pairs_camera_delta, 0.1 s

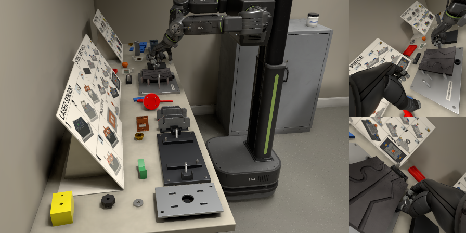R -101 -284 1794, -7 90 44, -99 0 -15, 8, tips 13 31 104, 18 53 105, 3 51 105, -10 46 102, -23 48 91. L -55 -258 1504, 4 84 53, 89 22 -41, 57, tips 13 -4 104, 18 -74 106, 3 -74 105, -10 -75 102, -23 -75 92. Base. Camera 644, 0 -88 -47

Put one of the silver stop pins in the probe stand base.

R: position x=+0 y=+3 z=+1 rotation rx=+0.0 ry=+0.0 rz=-0.1 grip=-8 thumb thumb_x=+1 thumb_y=+15 thumb_z=-6 index index_x=-1 index_y=-10 index_z=-3 middle middle_x=+1 middle_y=-6 middle_z=-3 little little_x=+0 little_y=+0 little_z=+0 | L: position x=+0 y=+0 z=+0 grip=+1 thumb thumb_x=+0 thumb_y=+0 thumb_z=+0 index index_x=-1 index_y=+1 index_z=-1 middle middle_x=+0 middle_y=+0 middle_z=+0 ring ring_x=+0 ring_y=+0 ring_z=+0 little little_x=+0 little_y=-1 little_z=+0 | base forward=+0 left=+0 turn_left=+0.0
